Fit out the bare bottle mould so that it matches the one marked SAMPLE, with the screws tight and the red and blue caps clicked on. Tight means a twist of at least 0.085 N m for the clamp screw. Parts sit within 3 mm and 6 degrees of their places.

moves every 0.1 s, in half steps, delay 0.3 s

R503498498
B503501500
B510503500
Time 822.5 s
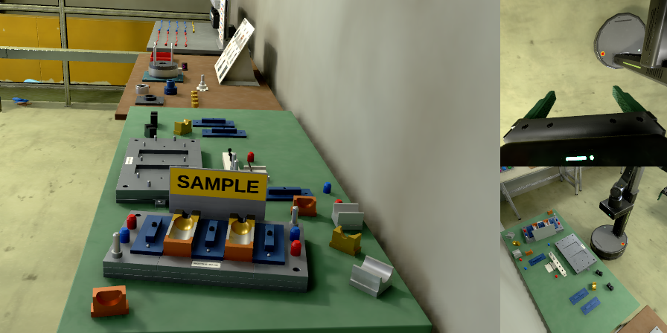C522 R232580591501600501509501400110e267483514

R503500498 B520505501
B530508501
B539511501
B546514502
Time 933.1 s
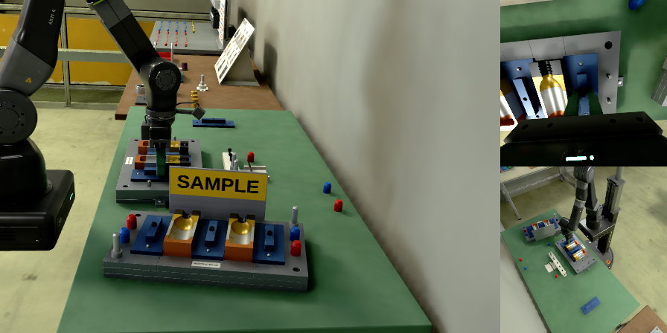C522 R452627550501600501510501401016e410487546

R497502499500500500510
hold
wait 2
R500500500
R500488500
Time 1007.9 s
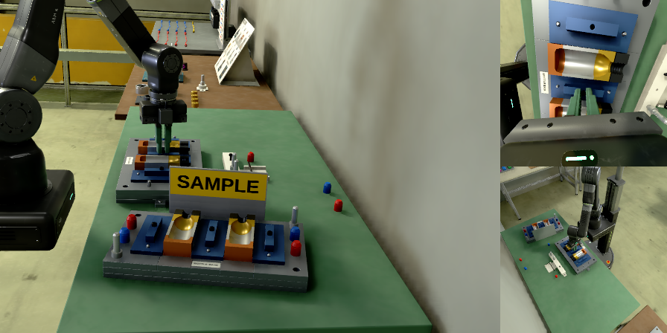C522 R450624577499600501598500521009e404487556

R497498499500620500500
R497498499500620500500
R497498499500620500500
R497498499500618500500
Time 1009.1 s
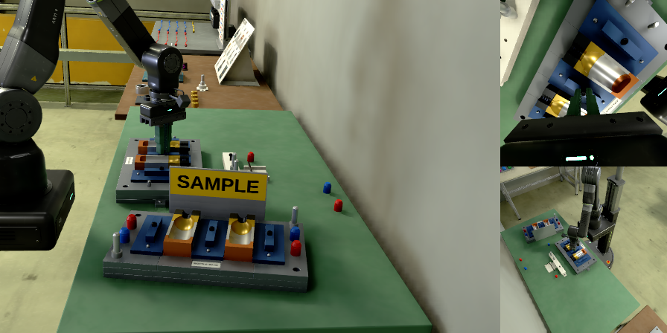C522 R449624577501600499424500436009e404487557

R497500499500618500500
R497500499500610500515
R497500499500570500507
R497500499500526500500
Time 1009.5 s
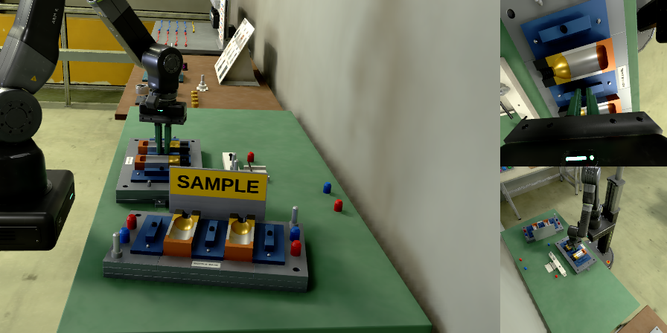C522 R449624578501600499402501518009e404487557

hold
hold
hold
R501498497501492502500
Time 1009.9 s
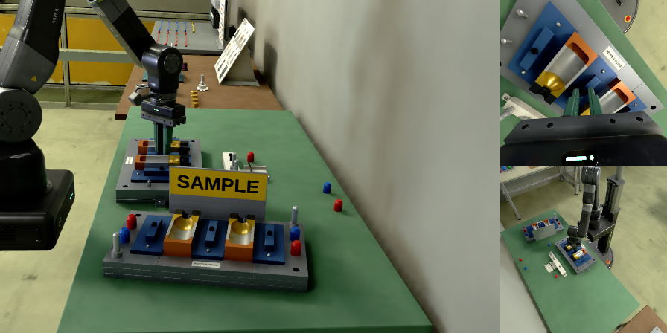C522 R449624578500600499418501557016e404488557

R501498497500452500500
R499500498502408499500
R497500499500386500500
R499498498500382500500
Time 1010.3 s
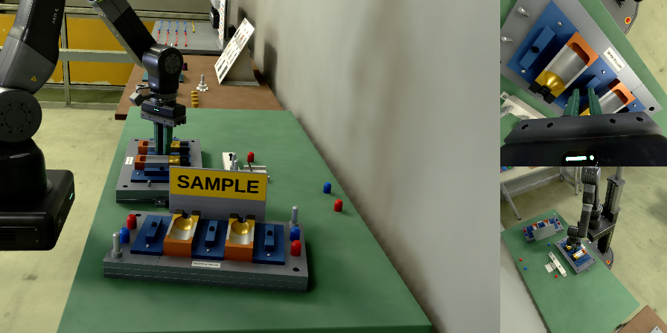C522 R449624578500600499414500552016e404488557

R499498498500380500500
R499498498500380500500
R500498500500382500500
R500498500500382500500
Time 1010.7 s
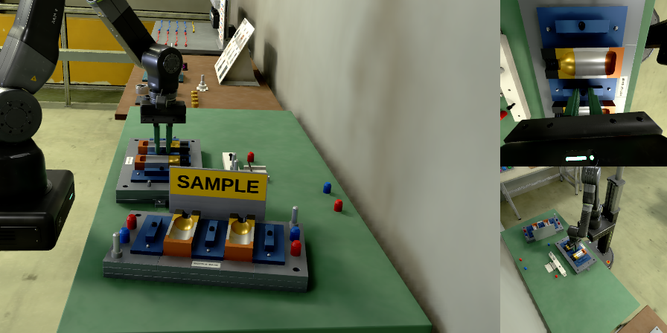C522 R449624578501600499404501472016e404488557

R499500498500382500500
R499500498500382500500
R499498498500380500500
R500498500500380500500
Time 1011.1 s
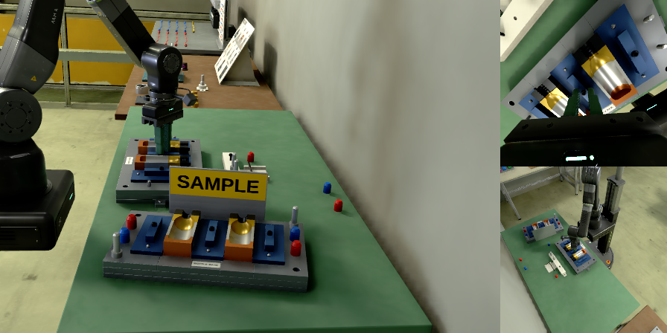C522 R449624577501600500461501408016e404487556

R499500498500382500500
R499500498500382500500
R499498498500382500500
R499498498500382500500
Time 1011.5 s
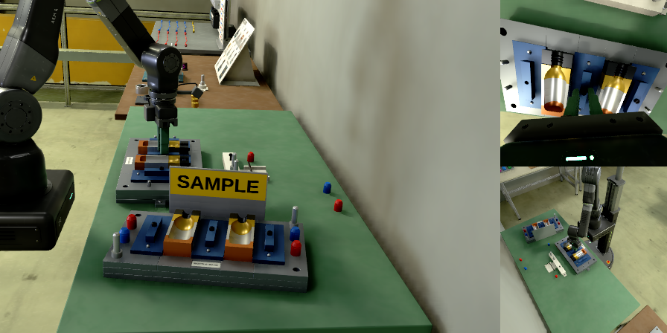C522 R449624577501600501547501411016e404487556

R499500498500382500500
R499500498500382500500
R499498498499380498500
R499498498499380498500
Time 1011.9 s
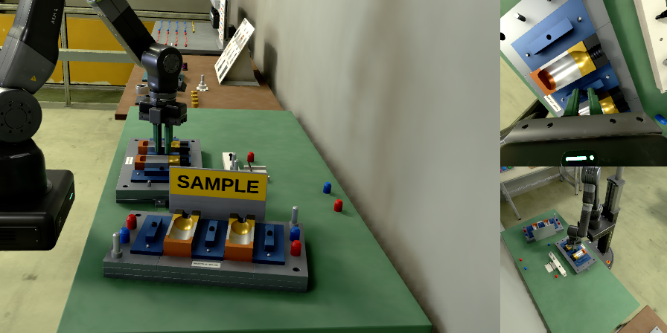C522 R449624577499600501598501479016e404487556

R500500500500382500500
R500500500500382500500
R499500498500382500500
R499498498500382500500
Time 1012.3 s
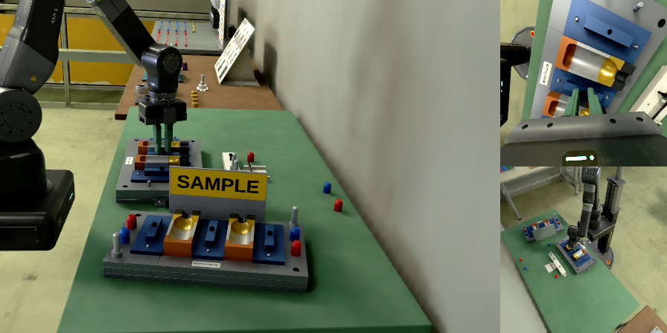C522 R450624577499600500578501562016e404487556

R499498498500382500500
R498498497500388500500
R498500497500430500500
R499500498500474500500
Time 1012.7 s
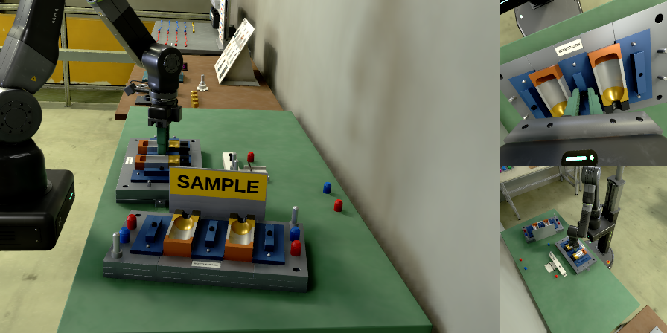C522 R450624578499600499502501600016e404487556

hold
hold
R499498498500502500484
hold
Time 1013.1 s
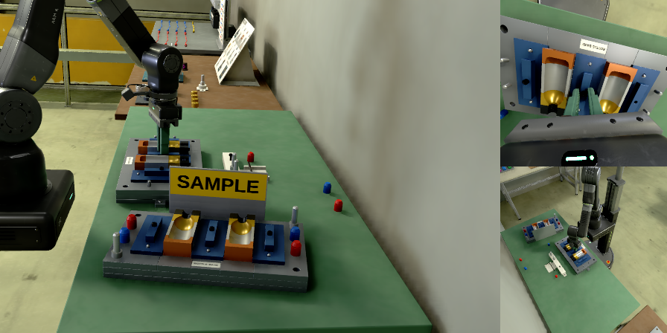C522 R450624578500600499460501592016e404487556

hold
hold
hold
hold
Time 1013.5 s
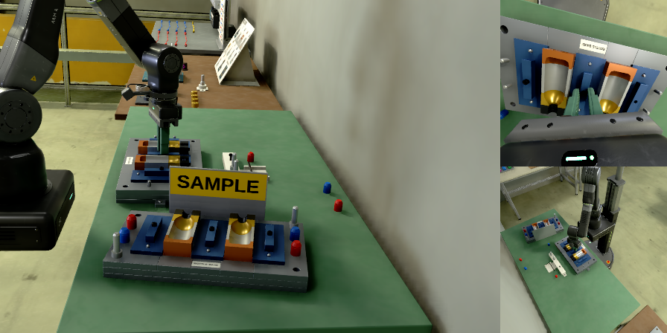C522 R450624578500600499461501592016e404487556

R499500498502508499500
R499500498502548499500
R499500498500592500500
R499500498501614502500
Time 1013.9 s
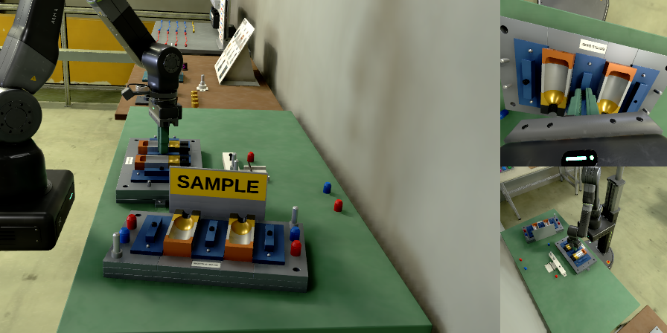C522 R450624578500600499461501592008e404487556

R499500498501618502500
R499500498500618500500
R499502498498618501500
R499502498500618500500
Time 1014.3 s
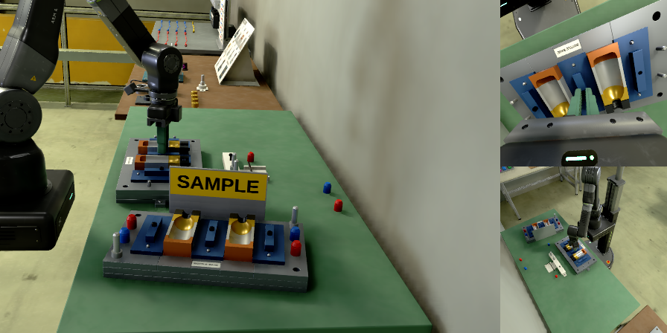C522 R450624577499600500527500596008e404487556

R499502498500618500500
R498502497500618500500
R498502497500618500500
R498502497501620502500
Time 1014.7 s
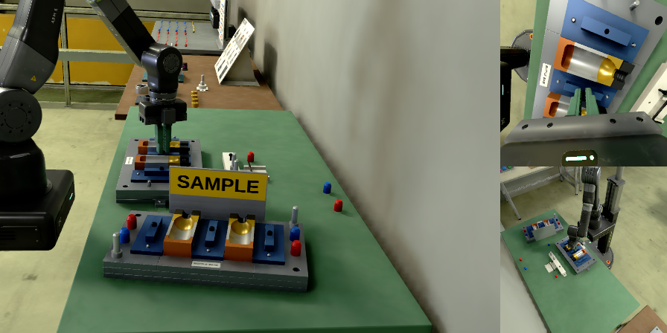C522 R450624577500600501591500541007e404487556

R498502497501620502500
R498502497500618500500
R498502497498618501500
R498502497501618502500
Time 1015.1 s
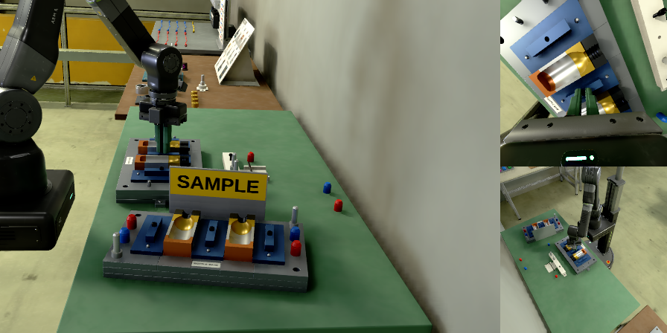C522 R450624577500600501589500455007e404487556

R498502497501618502500
R496502497500618500500
R496502497500618500500
R496502497500618500500
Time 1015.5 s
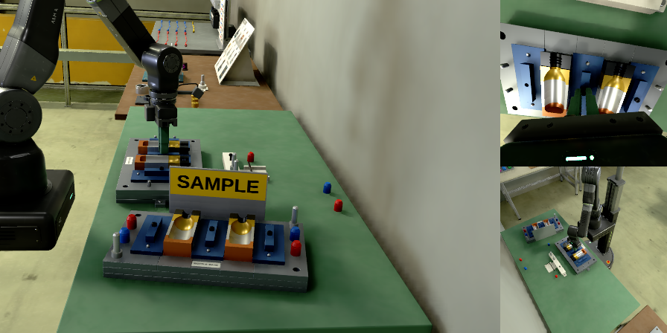C522 R449624577501600501523501403007e404487556

R496502497501620502500
R496502497501620502500
R497502499500618500500
R497502499500618500500
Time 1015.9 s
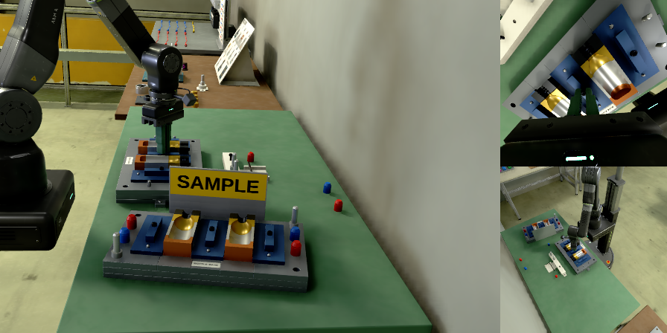C522 R449624577502600500440501420007e404487556

R497502499500618500500
R497502499500618500500
R497502499500610500514
R499502498500570500508
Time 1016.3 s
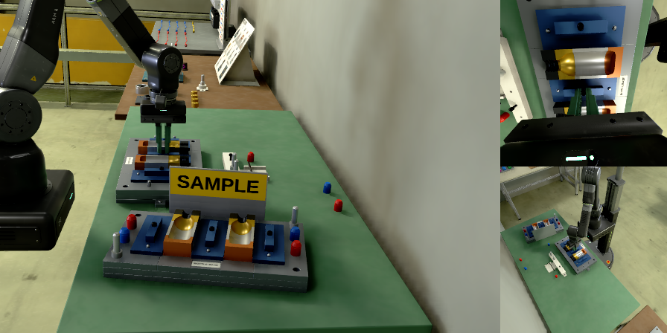C522 R449624578501600499400501507007e404487556

R499502498500526500500
hold
hold
hold
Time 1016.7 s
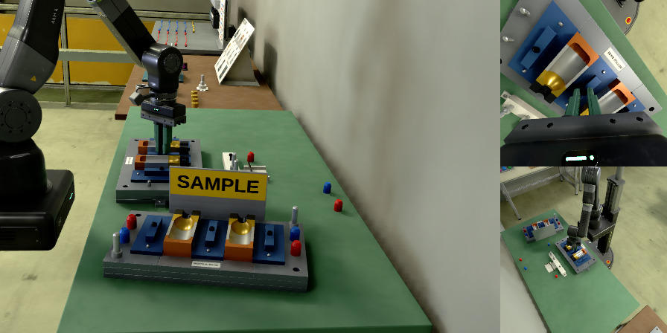C522 R449624578500600499417501556021e404487556

R499498498502492499500
R500498500500452500500
R500498500500408500500
R499498498500386500500
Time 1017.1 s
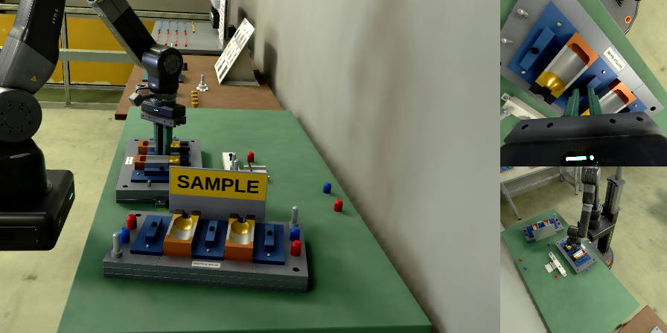C522 R449624578500600499417501556015e404488557

R499498498500382500500
R499498498500382500500
R498498501500382500500
R497498499500380500500
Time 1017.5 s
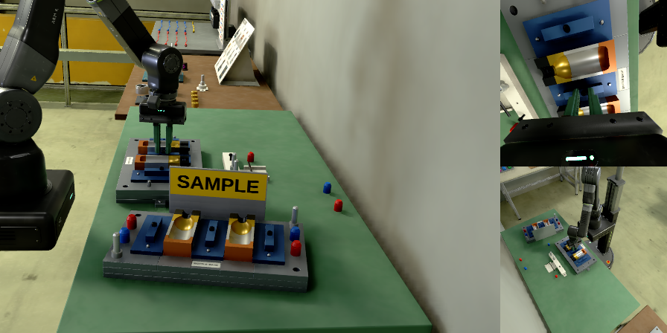C522 R449624578501600499400501492015e404487556

R499498498500380500500
R501498497500382500500
R499500498500382500500
R499500498500382500500
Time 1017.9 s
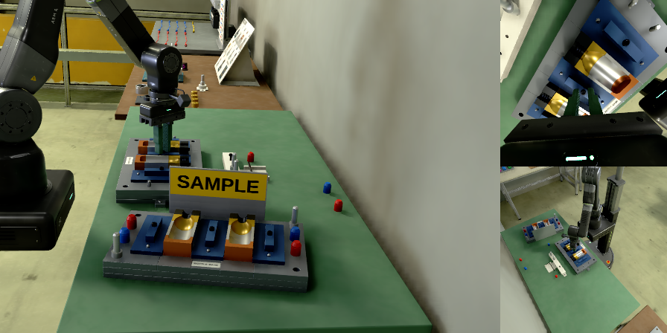C522 R449624577501600500443501418015e404487556

R499500498500382500500
R502498499500382500500
R500498500500382500500
R499500498500382500500
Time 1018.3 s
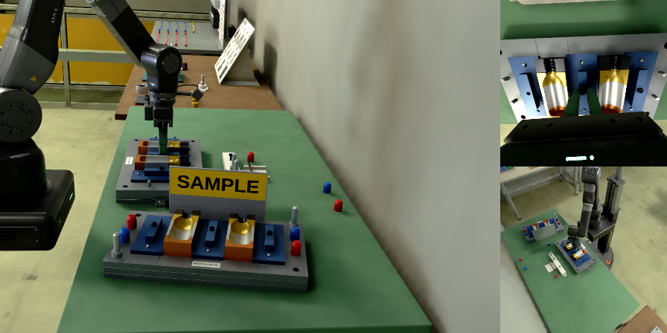C522 R449624577501600501526501404015e404487556

R499500498499382498500
R499498498499382498500
R497498499500382500500
R499500498500382500500
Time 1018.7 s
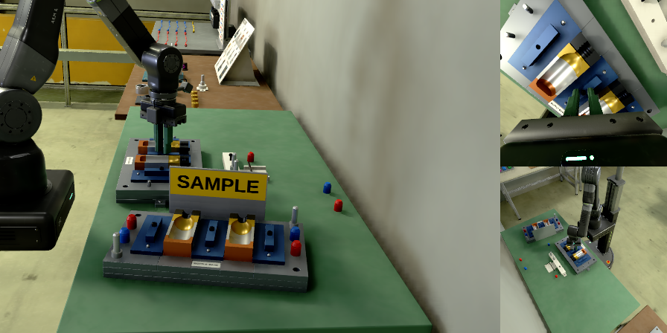C522 R450624577500600501591501458015e404487556

R499500498500382500500
R499500498500382500500
R500500500500382500500
R499498498500380500500
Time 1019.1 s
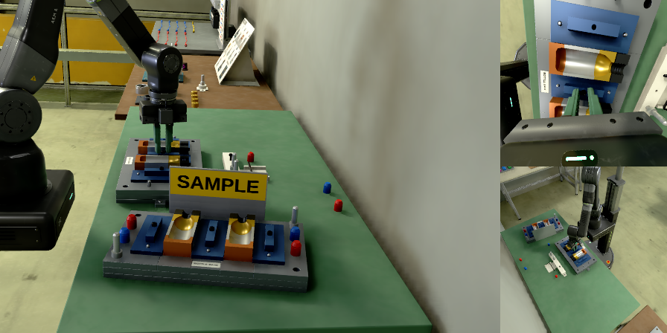C522 R450624577499600501590500543015e404487556

R499498498500380500500
R499498498500382500500
R500500500502390499500
R499500498502430499500
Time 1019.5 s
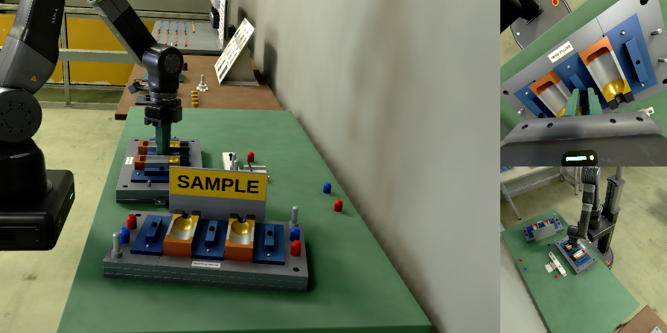C522 R450624577499600500524501597015e404487556

hold
hold
R500498500500500500500
hold
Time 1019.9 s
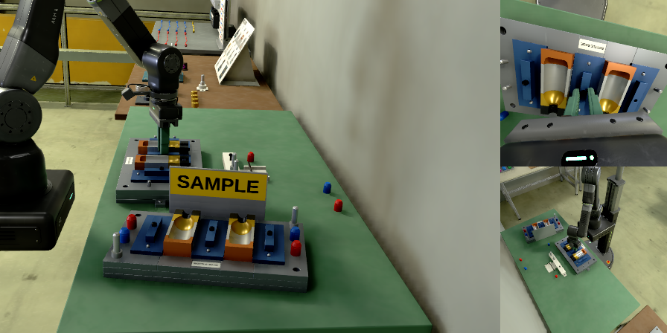C522 R450624578499600499461500592015e404487556

R499500498500500500484
hold
hold
hold
hold
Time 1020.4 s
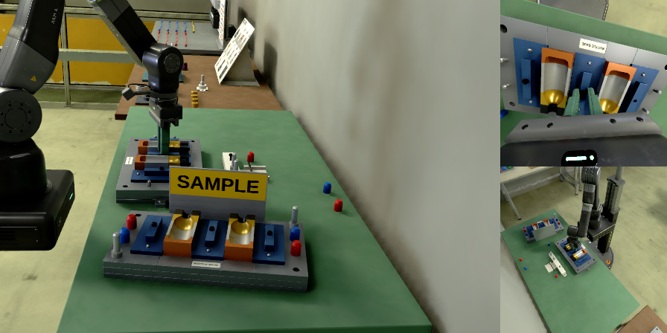C522 R450624578499600499461500592015e404487556

hold
R499498498500508500500
R499498498500550500500
R499498498500592500500
R499498498500614500500
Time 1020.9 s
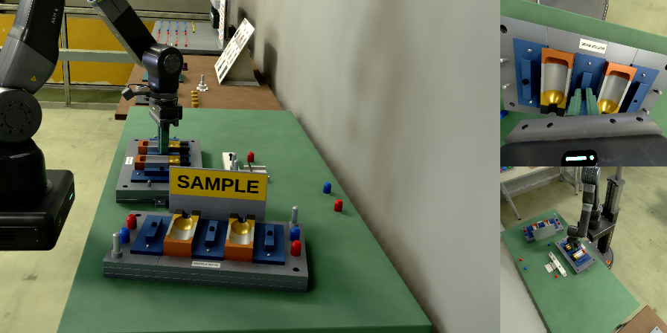C522 R450624578499600499463500593008e404487556

R499498498500618500500
R499498498500618500500
R499498498500618500500
R499498498500618500500
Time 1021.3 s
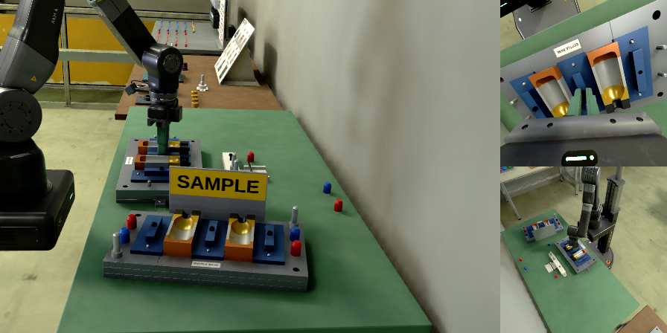C522 R450624577499600500528500596008e404487556

R499498498500618500500
R499498498500618500500
R499498498500620500500
R499498498500620500500
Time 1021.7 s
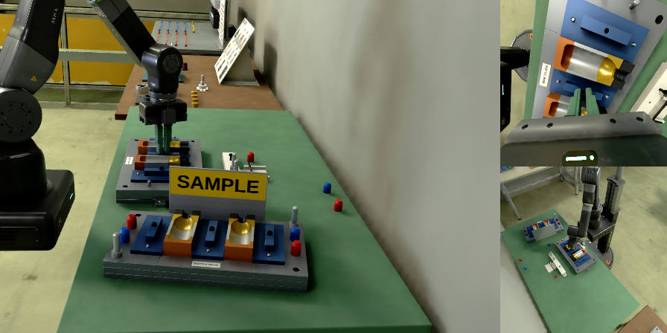C522 R450624577499600501592500540008e404487556

R499498498500618500500
R499498498500618500500
R499500498500618500500
R497498499500618500500
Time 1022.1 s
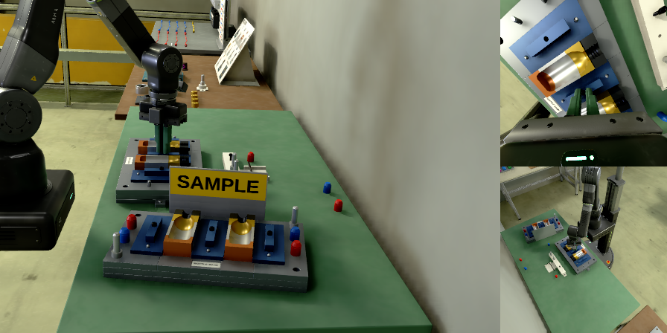C522 R449624577500600501589500455008e404487556

R497498499500618500500
R497500499500618500500
R499500498502620499500
R499500498502620499500
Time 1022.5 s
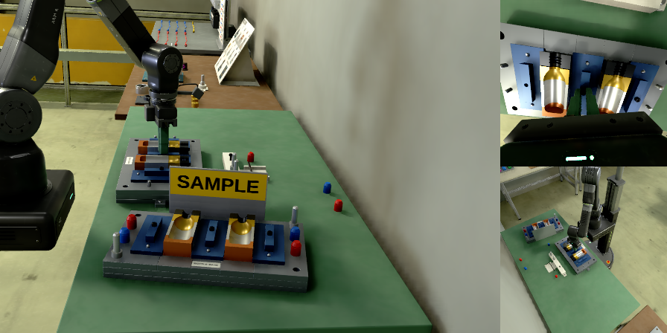C522 R449624577501600500522500403008e404487556

R499500498500620500500
R499500498500620500500
R499500498500618500500
R499500498500618500500
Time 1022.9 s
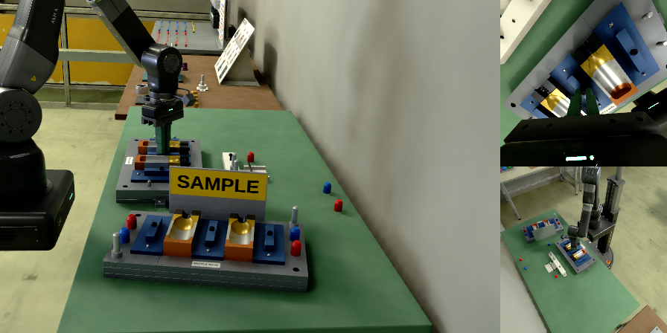C522 R449624577501600500439501421008e404487556

R498502497500620500500
R498502497500620500500
R498502497500612500500
R499502498500570500500
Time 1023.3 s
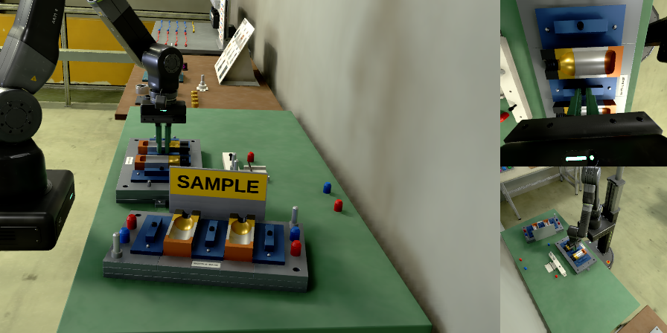C522 R449624578501600499400501496008e404488557

R499502498500526500500
hold
hold
R499502498500500500516
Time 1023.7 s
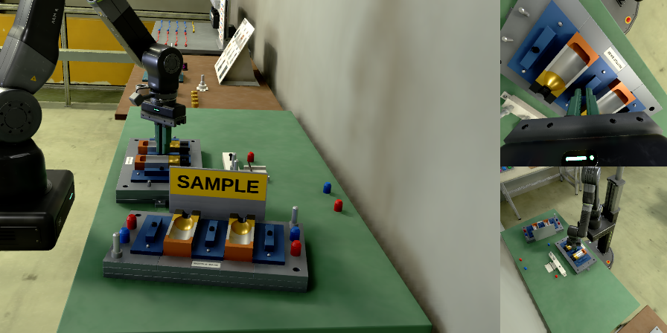C522 R449624578500600499417501556008e404487556

hold
hold
hold
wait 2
R500496500500498500500
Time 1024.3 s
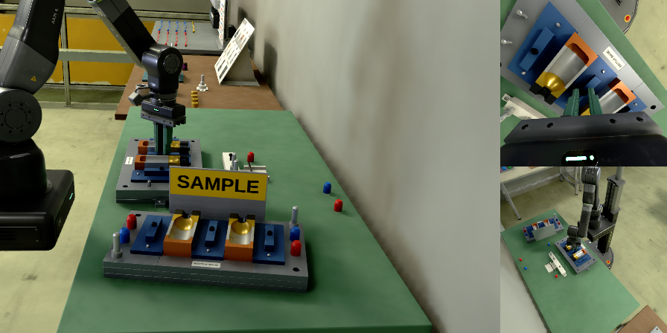C522 R449624578500600499418501558024e404488557

R505484502500494500500
R515470506500486500504
R535470513500466500500
R555478520500444500500
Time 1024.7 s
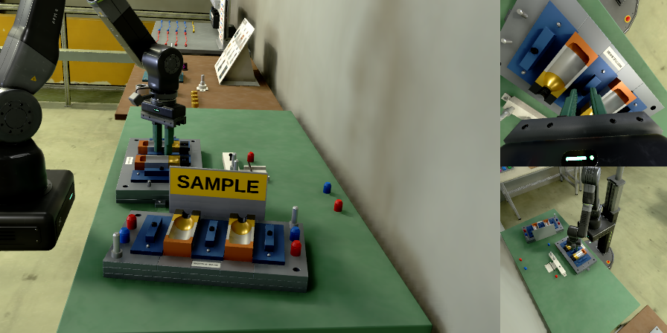C522 R450624578500600499418501557024e404488557

R573490528500428500500
R580498533500418500500
R586506535500412500500
R587512532502412499500
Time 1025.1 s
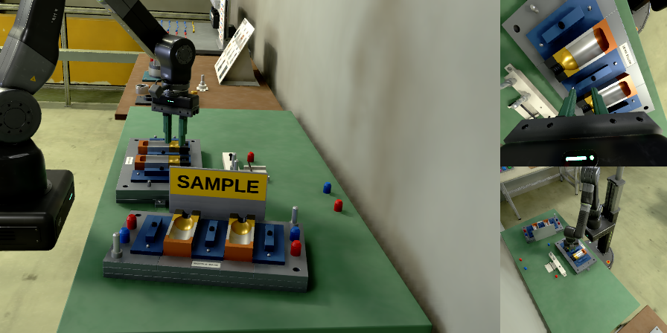C522 R458618581500600499404501529028e405488556

R584518531502416499500
R577520528500420500500
R566522525500432500500
R554524518502446499500
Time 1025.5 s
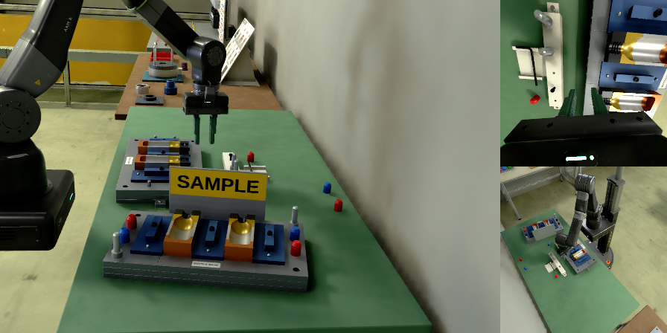C522 R477620589501600500406500466028e417494562

R536520512502462499500
R523512508501476497500
R511504503501488497500
R502500499500496500500
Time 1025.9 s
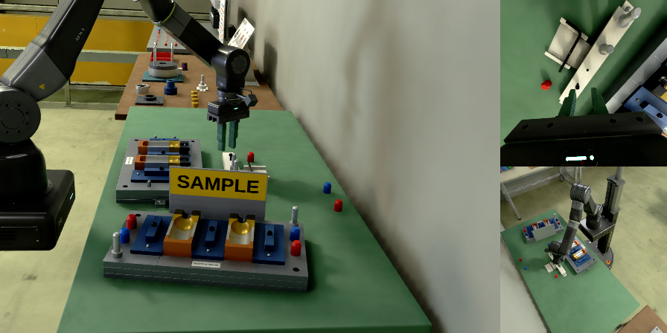C522 R491626594500600500433500426028e429504568

hold
hold
R497506499
R497514499
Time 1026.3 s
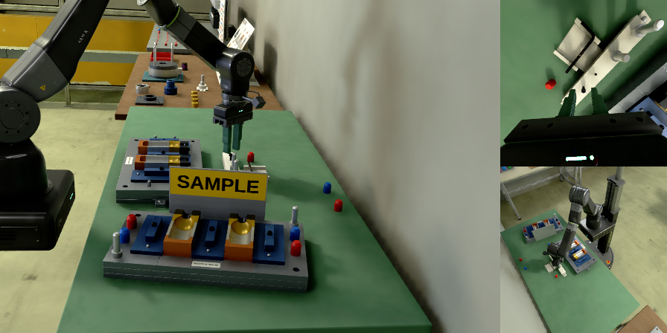C522 R492627595501600500437500422028e430505569

R497516499502500499500
R497512499
hold
hold
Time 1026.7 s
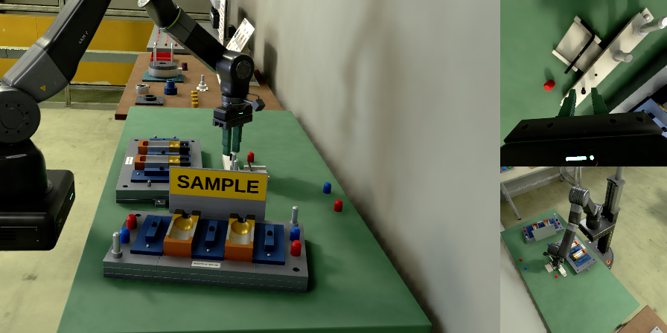C522 R492629595501600500437500422028e431506569

R499498498500500500472
hold
hold
hold
hold
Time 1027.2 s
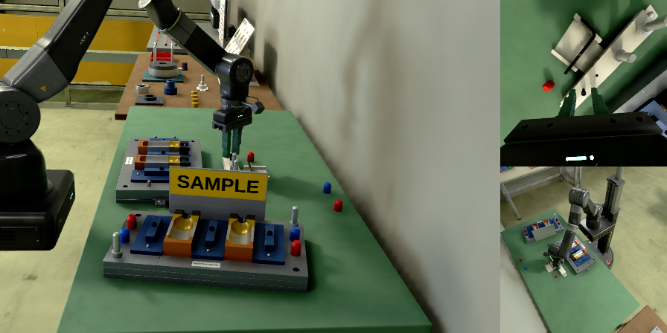C522 R492630595501600501437501422028e432506570

hold
R499496498
R499486498
R498474497
R498468497
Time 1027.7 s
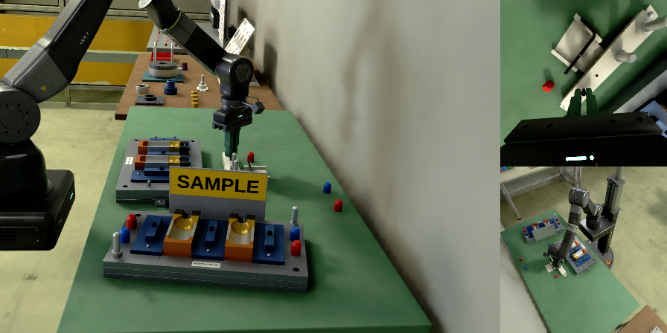C522 R492630595501600501437501422008e432506570

R499470498
R500480500
hold
hold
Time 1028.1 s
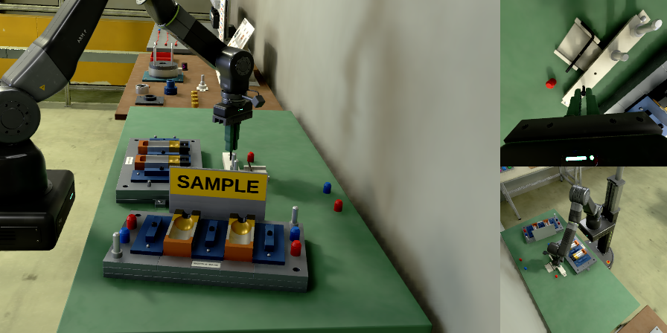C522 R492625595501600501437501422008e430504568

hold
R490486499500488500500
R484474500500474500500
R476470502500454500500
R469474506500434500500
